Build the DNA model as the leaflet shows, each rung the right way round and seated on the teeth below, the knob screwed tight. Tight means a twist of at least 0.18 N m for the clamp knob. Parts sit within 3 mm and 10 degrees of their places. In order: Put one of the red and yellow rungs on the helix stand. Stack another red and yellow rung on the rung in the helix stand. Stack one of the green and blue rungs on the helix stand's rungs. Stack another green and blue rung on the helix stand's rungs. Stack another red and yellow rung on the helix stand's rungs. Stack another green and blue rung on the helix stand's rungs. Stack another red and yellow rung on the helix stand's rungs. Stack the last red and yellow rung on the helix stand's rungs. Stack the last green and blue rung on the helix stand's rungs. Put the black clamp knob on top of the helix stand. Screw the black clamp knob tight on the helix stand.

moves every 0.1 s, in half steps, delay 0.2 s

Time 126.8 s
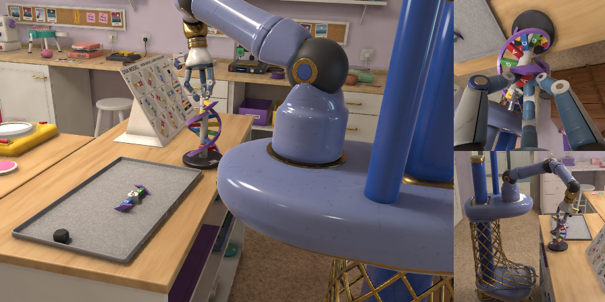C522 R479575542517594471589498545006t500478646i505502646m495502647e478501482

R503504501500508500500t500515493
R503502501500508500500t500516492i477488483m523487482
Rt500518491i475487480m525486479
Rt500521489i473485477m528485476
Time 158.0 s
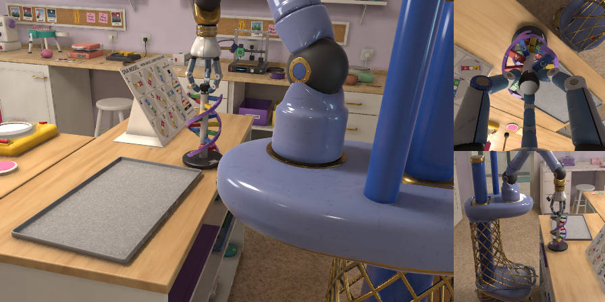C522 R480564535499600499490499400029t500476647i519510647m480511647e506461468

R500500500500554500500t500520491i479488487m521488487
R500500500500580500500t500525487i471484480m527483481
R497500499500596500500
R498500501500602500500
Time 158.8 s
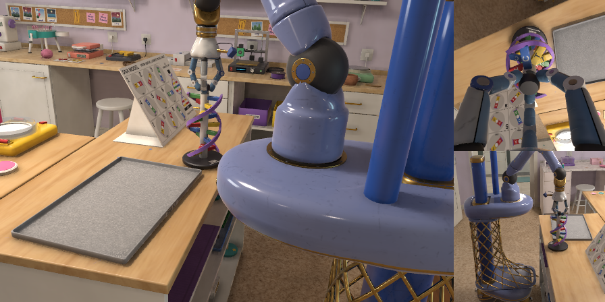C522 R480565535499600500404499471024t500480646i517510646m482511645e498464465

R498500501500604500500
R498500501500604500500e470516487
R498500501500604500500
R500498500500604500500
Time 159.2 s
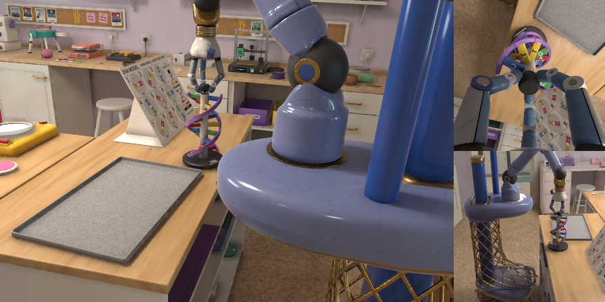C522 R481565535499600500412499548024t500480646i517510646m482511645e492466462

R501500502500604500500
R501500502500606500500e467522487
R500500500500604500500
R500500500500604500500
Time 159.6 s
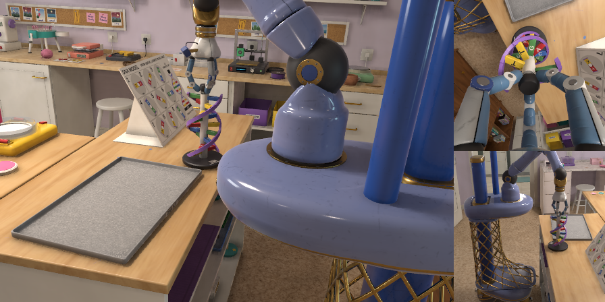C522 R481565535500600501474499597024t500480646i517510646m482511645e485471460

R502500499502604499500
R502500499502604499500e469526490
R502500499500604500500
R502500499500604500500
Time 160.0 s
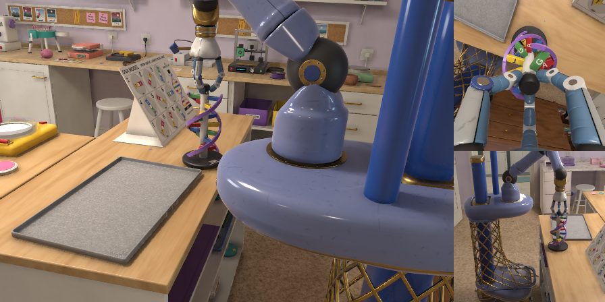C522 R481565535501600501551499586024t500480646i517510646m482511645e479476458

R502500499500604500500e474530494
R502500499500606500500
R502500499500602500500
R502500499500604500500e477530497
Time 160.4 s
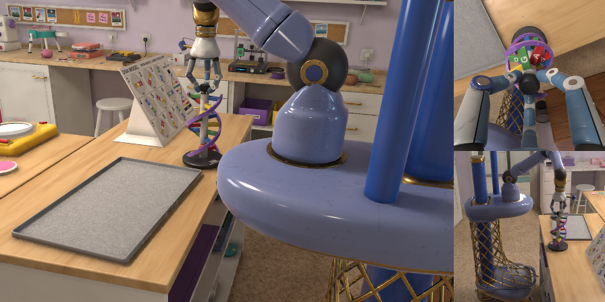C522 R480565535501600500597499523024t500480646i517510646m482511645e474482457

R501500497499602498500m525483483
R501500497499586498500
R501498497500566500500
R501498497500538500500
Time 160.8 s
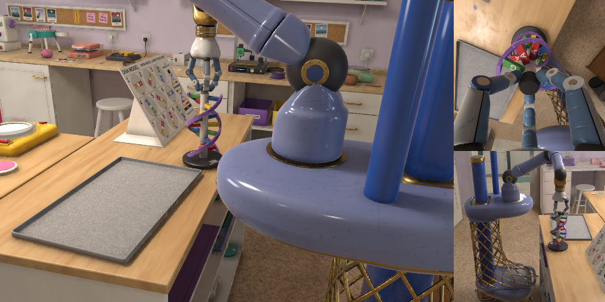C522 R480565535501600499587499451024t500480646i517510646m482511645e470487456

hold
hold
Rt500517492i479488487m520487488
Rt500506498i492496497m507495497
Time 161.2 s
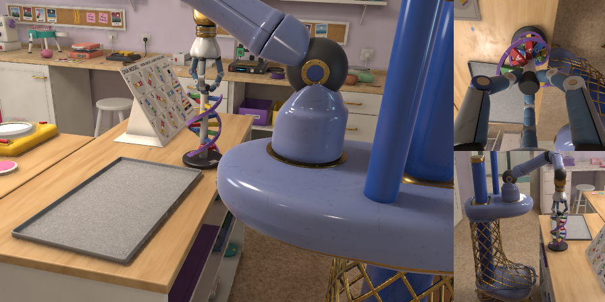C522 R480565535501600499578499437027t500478647i518510646m481511646e469488456

Rt500499500i501500500m499500500
Rt500499500i501501500m499501500
Rt500499500i501501500m498501500
Rt500499499i501501499
Rt500495499i505503499m495503500
Rt500493499i507505499
Rt500494500i505504500
Rt500497501i503502501m497501501
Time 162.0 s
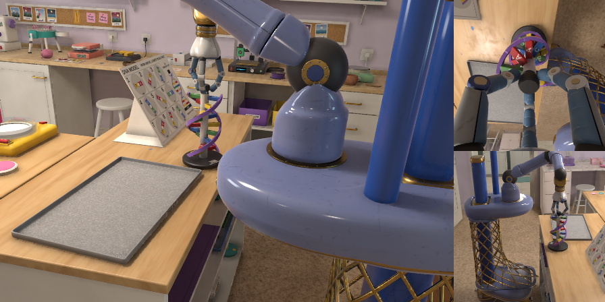C522 R480565534501600499578499438037t500473646i523513646m477513646e469488456

R500500500500496500500m498501501
R500500500500474500500e500500500
R501500502500446500500
R500500500500420500500
